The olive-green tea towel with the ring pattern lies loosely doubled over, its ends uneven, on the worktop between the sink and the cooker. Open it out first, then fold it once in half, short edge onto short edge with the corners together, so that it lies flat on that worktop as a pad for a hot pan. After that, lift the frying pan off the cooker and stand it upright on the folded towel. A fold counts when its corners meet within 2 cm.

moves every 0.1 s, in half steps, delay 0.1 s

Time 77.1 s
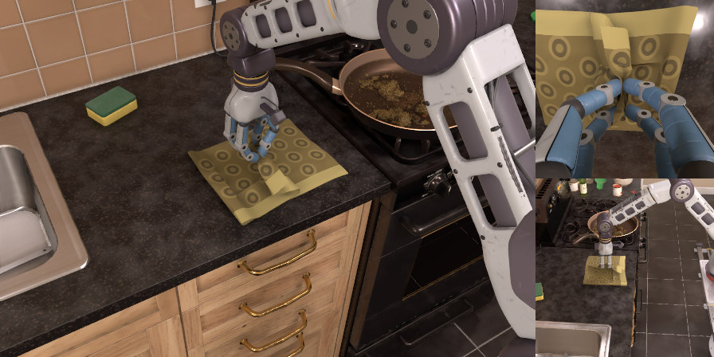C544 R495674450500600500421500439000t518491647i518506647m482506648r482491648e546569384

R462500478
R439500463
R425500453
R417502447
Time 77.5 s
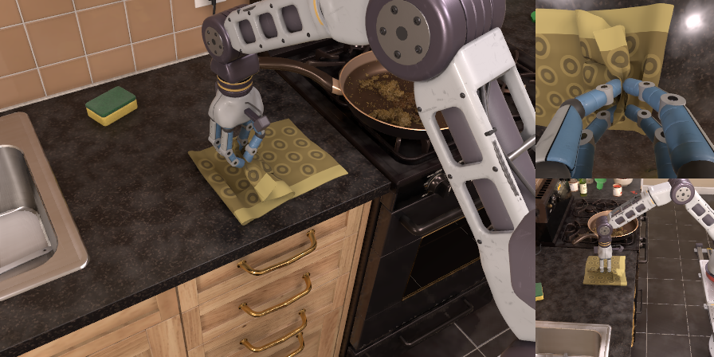C544 R484674443500600500421500439000t518491647i518506647m482506648r482491648e541570381

R415502446
R413500446
R413500446
R413502446
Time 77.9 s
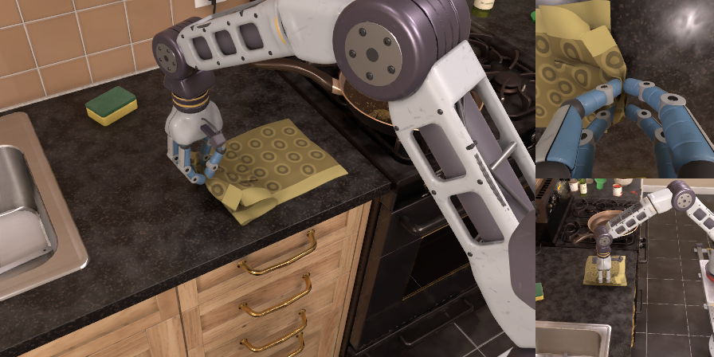C544 R466675432500600500421500439000t518491647i518506647m482506648r482491648e532574376

R413502446
R413502446
R413500446
R415502446
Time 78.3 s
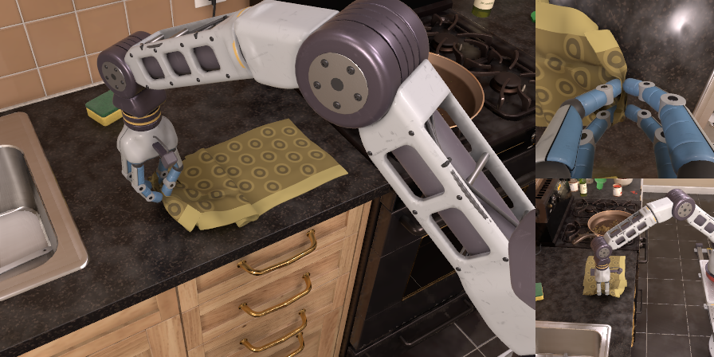C544 R449675421501600500421501439000t518491647i518506647m482506648r482491648e522580372

R418502449
R432514459
R449524468
R466536479
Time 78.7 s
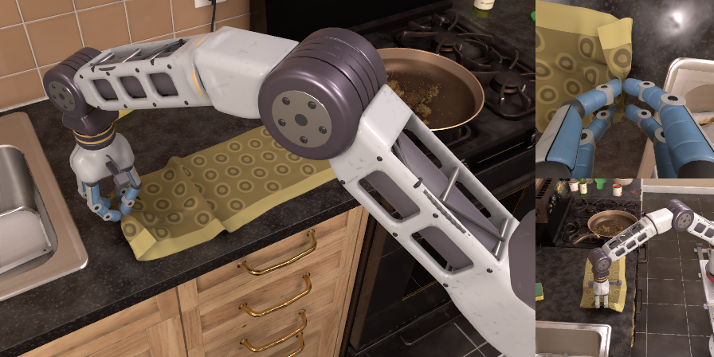C544 R436676413501600500421501439000t518491647i518506647m482506648r482491648e515585369

R479542486
R487544493
R489538493
R495524497
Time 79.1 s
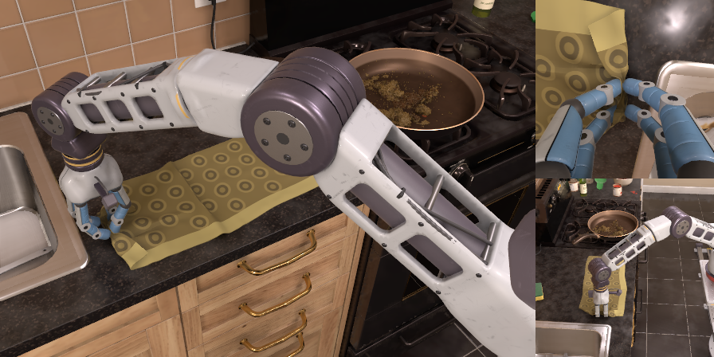C544 R431686410500600500421500439000t518491647i518506647m482506648r482491648e510592369

hold
hold
hold
hold
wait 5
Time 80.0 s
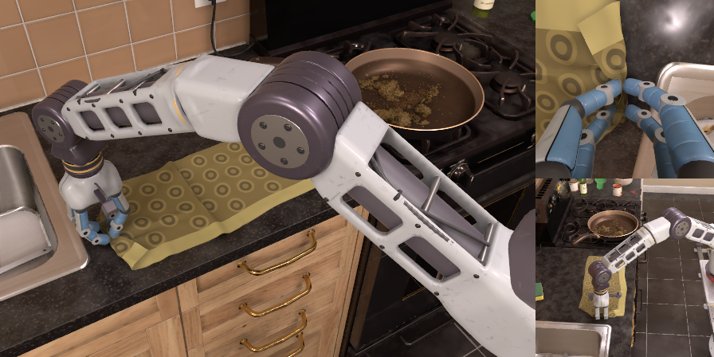C544 R431687410500600500421500439000t518491647i518506647m482506648r482491648e510592369

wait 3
R498498499t501531480i500459469m500456466r500545467
Rt501506496i500486491m500483490r500518490
R500498500t501465502i500533503m500530502r500470502
R502498501t500450501i500557500m500556499r500446499
R500496500t500450500i500562499m500564496r500438497
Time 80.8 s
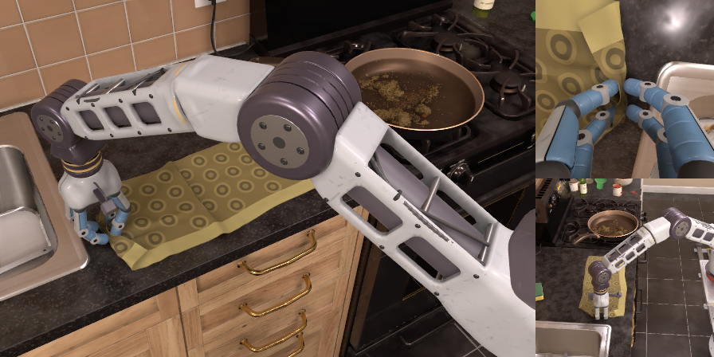C544 R431686410500600500421500439023t519476649i518515648m482515649r482483649e510592369

Rt500470496i500537496m500540495r500462495
R500498500t500489497m500514497r500487497
R500498500i500502499m500501500
R500494500
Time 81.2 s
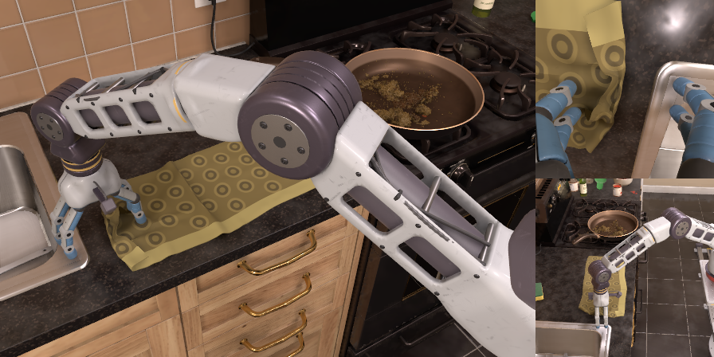C544 R431686410500600500421500439112t518436647i518564646m482565646r482435646e510592369

R500488500
R502472501
R503458503500498500500
R509456506500488500500
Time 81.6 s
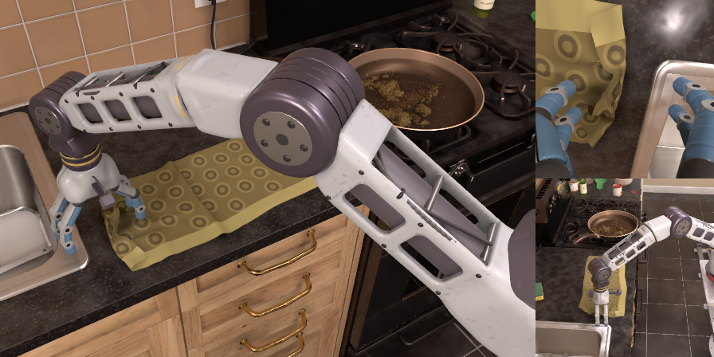C544 R431682410500600500421500439112t518436646i518564646m482564647r482436647e510591369

R516464510500476500500
R524470517500456500500
R533478523500440500500
R538486527500430500500
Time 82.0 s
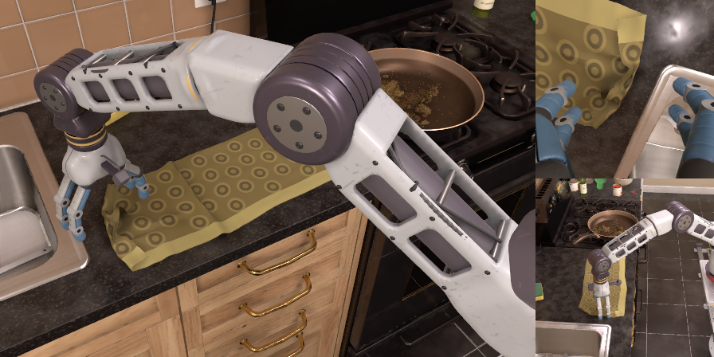C544 R435675412500600500437500423112t518436646i518564646m482564647r482436647e514586369

R542488530500428500500
R542492528501426498500
R546494531501426498500
R554504537501428498500
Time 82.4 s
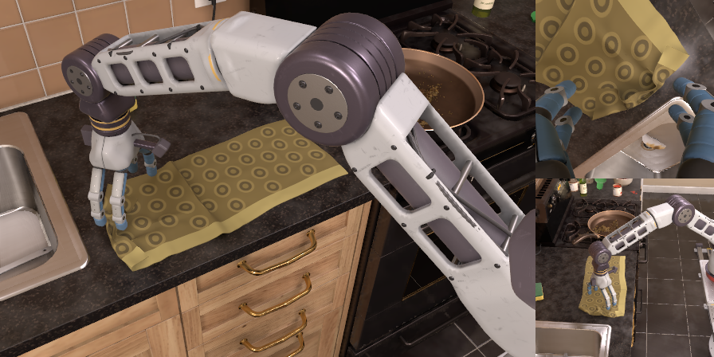C544 R444672419500600500490500401112t518436646i518564646m482564647r482436647e520581371

R565512544500430500500
R570520548500432500500
R569522545500436500500
R556520538501446498500
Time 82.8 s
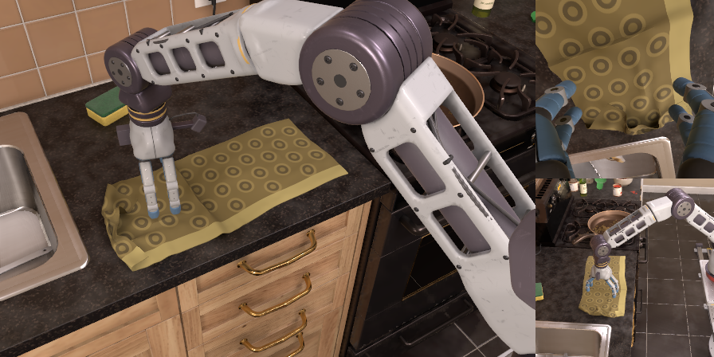C544 R458676428500600500537500407112t518436646i518564646m482564647r482436647e527577375

R540514527501460498500
R521508514500478500500
hold
hold
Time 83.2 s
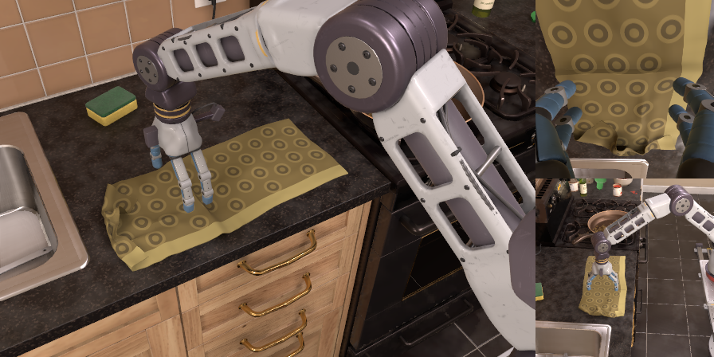C544 R463678432500600500554500416112t518436646i518564646m482564647r482436647e530576377

hold
R497518495
R492536490
R487546486
R481540485
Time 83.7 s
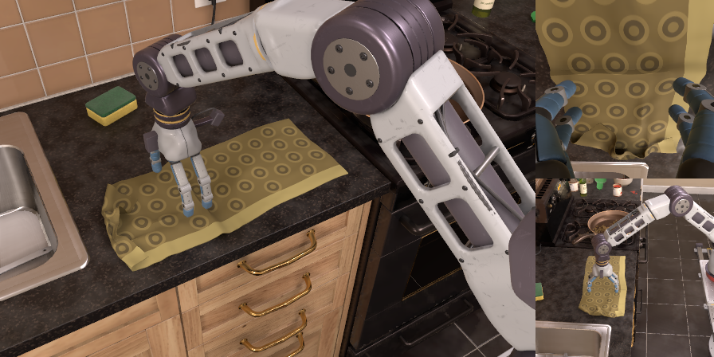C544 R462682431500600500554500416112t518436646i518564646m482564647r482436647e528578378

R472528480
R461516475
R454508471
R449504468
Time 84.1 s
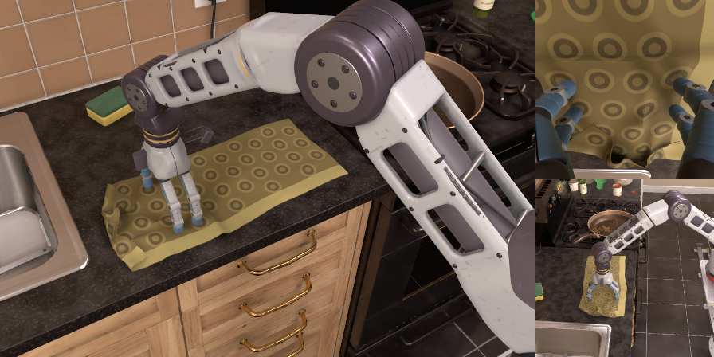C544 R456688426500600500554500416112t518436646i518564646m482564647r482436647e523582376

R447500465
R447500465
R447500467
R447500467
